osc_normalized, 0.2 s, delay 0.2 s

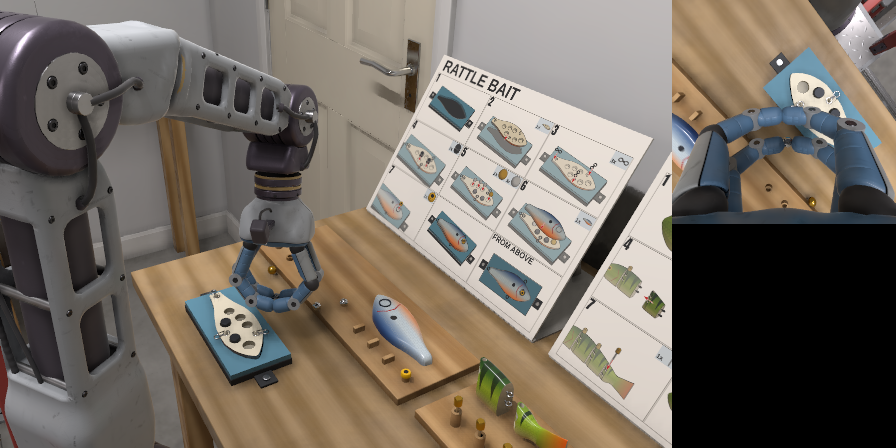R 572 146 53, -17 -23 -96, -78 63 -1, 0, tips 18 -8 130, 18 5 130, -18 16 130, -18 -8 130. Camera 292 -506 589, 43 75 -50, 87 -49 0

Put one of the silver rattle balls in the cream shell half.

[-0.080, 0.039, -0.043, 0.025, -0.007, -0.055, 1.00, 0.000, 0.000, 0.000, 0.000, 0.000, 0.000, 0.000, 0.000, 0.000, 0.000, 0.000, 0.000]
